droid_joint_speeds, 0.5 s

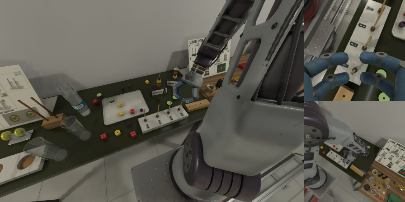R joints 34 16 129 17 64 -71, 580 -107 131, -22 48 -85, 91 42 0, 16, tips 18 -16 130, 18 16 131, -18 16 131, -18 -16 131. Torso joints 350. Base. Head -21 48. Camera 306 162 519, 62 -24 -75, -36 -93 0

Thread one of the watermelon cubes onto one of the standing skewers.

[0.01, -0.15, -0.08, -0.03, 0.22, 0.07, 0.87, 0.000, 0.000, 0.000, 0.000, 0.000, 0.000, 0.000, 0.000, 0.000, 0.000, 0.000, 0.000, 0.000, 0.000, 0.000, 0.000, 0.00, 0.00]
